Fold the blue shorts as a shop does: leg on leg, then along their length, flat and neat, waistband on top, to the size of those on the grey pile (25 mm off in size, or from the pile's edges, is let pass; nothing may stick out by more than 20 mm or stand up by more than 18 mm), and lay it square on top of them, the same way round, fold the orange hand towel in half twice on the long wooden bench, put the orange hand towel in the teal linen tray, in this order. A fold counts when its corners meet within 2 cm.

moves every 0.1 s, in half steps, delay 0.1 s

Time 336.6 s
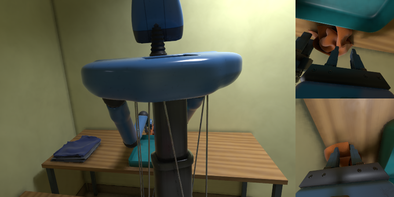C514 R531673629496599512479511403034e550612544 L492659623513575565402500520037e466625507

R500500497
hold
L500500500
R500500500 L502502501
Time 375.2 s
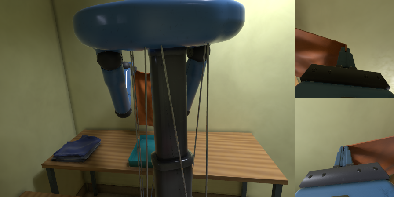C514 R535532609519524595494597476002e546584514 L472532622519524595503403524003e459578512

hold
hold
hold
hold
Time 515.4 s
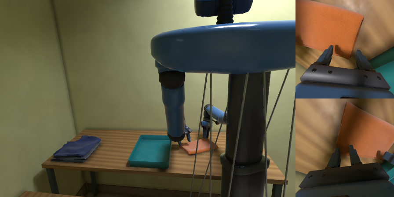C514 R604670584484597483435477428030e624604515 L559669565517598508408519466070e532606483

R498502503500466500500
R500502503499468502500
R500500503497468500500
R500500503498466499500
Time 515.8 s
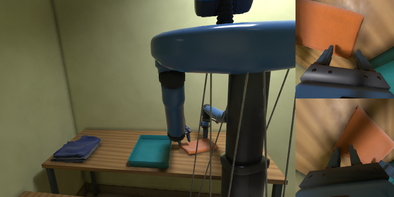C514 R604671585489597478456476414030e623602519 L559669565517598508408519466070e532606483

R500500503500466500500
R499502502499466502500
R499502502498466499500
R500502503498466499500
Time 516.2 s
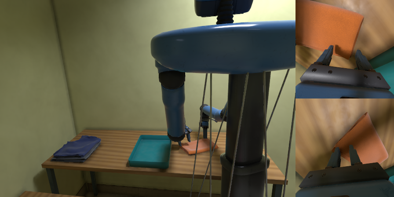C514 R604671586495597475480474405030e621600522 L559669565517598508408519466070e532606483

R500502503499466502500
R499502502499468502500
R500502503500468500500
R499500504500466500500
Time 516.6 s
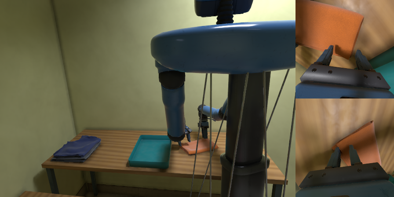C514 R604672586502596474505473404030e619598525 L559669566517598508408519466070e532606483

R499500504498466499500
R500502503498470499500
R500502503499474502500
R502500501500482500500
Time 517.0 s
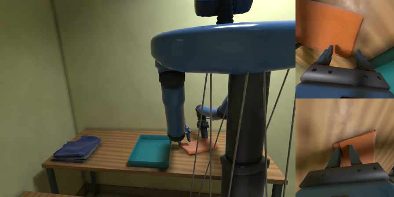C514 R604672587508596474525473407030e617597527 L559669565517598508408519466070e532606483

R502500501500490500500
R500500500
hold
R500498500500500500500
hold
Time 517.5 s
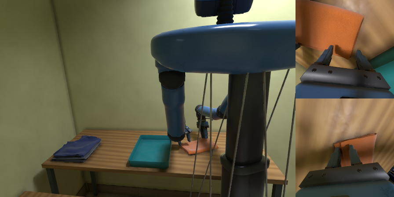C514 R604672587510596474534472410030e617596527 L559669565517598508408519466070e532606483

R501500498
R500504497
R498508499
R497510500
R499510502
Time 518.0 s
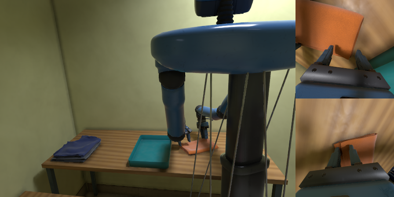C514 R604673587510596474534472410030e617596527 L559669565517598508408519466070e532606483

R500510500
R498510499
R498508499
R500506500
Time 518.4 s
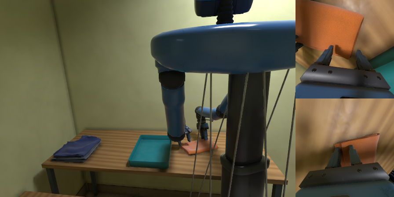C514 R604676587510596474534472410030e616595528 L559669566517598508408519466070e532606483

R501506498
R500506500
R500500500
R500498500
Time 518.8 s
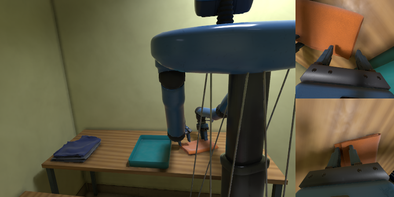C514 R604677587510596474534472410029e616595529 L559669565517598508408519466070e532606483

hold
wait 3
R500500500500500500490
R499502502500500500490
R499504504500500500490
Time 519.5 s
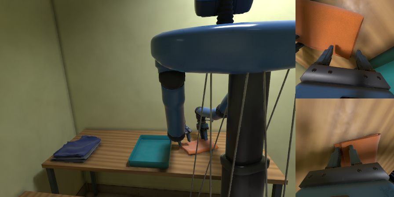C514 R604676587510596474534472410029e616595529 L559669565517598508408519466070e532606483

R499504504
hold
R500504500500500500503
hold
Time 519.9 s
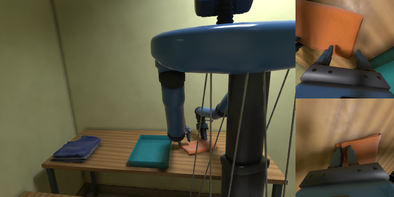C514 R604677588510596474534472410023e616594530 L559669565517598508408519466070e532606483

hold
R500498500
R501496498
R501492498
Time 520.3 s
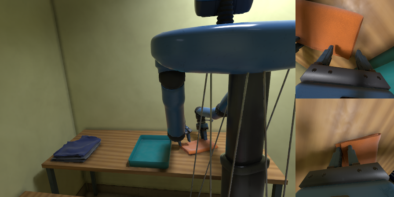C514 R604676588510596474534472410023e616594530 L559669565517598508408519466070e532606483

R501486498
R500482497
R498480499
R500484500
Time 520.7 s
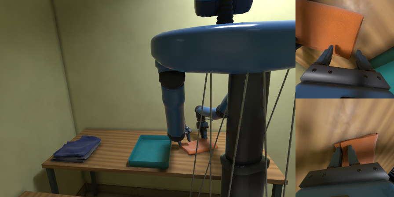C514 R604673588510596474534472410023e616595528 L559669566517598508408519466070e532606483

R500492500
R500496500
hold
hold
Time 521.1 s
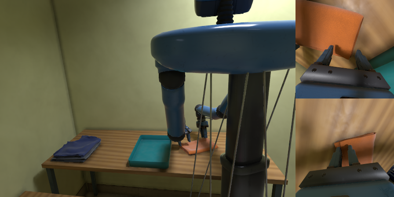C514 R604671588510596474534472410023e616596528 L559669566517598508408519466070e532606483

hold
R498502499500500500507
R498508499
R497510498
R497510498
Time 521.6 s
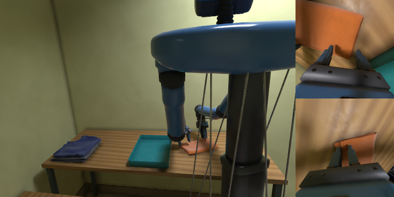C514 R603673588510596474534472410029e616595528 L559669565517598508408519466070e532606483

R498510499
R500510500
R500510500
R500508500
